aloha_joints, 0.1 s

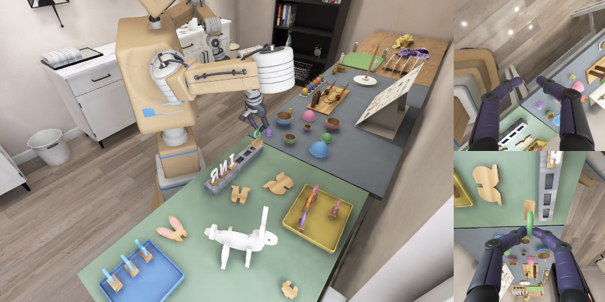R joints 111 43 -110 138 -70 -8 65, 332 -233 978, 23 11 -97, -46 89 -1, 5, tips 0 -11 146, 0 11 147. L joints 106 42 -112 133 -73 -20 -1, 369 260 958, 35 -1 -94, 94 1 35, 23, tips 0 20 146, 0 -20 147. Torso joints 539. Base. Camera -13 -940 1547, 21 72 -66, 95 -30 -2
[1.854, 0.734, -1.947, 2.326, -1.274, -0.341, -0.016, 0.18, 0.000, 0.020, 0.146, 0.000, -0.020, 0.147, 1.937, 0.754, -1.913, 2.405, -1.216, -0.144, 1.140, 0.04, 0.000, -0.011, 0.146, 0.000, 0.011, 0.147, 0.539, 0.000, 0.000, 0.000]

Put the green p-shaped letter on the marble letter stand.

[1.859, 0.735, -1.945, 2.329, -1.275, -0.336, -0.014, 0.18, 0.000, 0.021, 0.146, 0.000, -0.020, 0.147, 1.894, 0.550, -1.892, 2.406, -1.196, -0.196, 1.271, 0.00, 0.000, -0.005, 0.144, 0.000, 0.002, 0.144, 0.537, 0.000, 0.000, 0.000]
